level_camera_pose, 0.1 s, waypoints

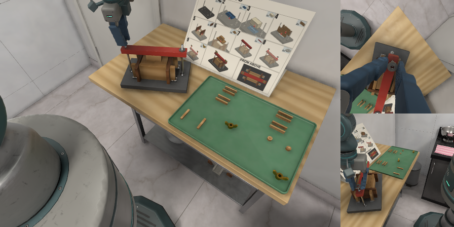R -190 434 686, 0 100 9, 16 -9 98, 24. Camera 1412, -4 80 60, 100 5 0
R452609421500600509516491598024

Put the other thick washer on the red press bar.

R453609421501600509517491598022
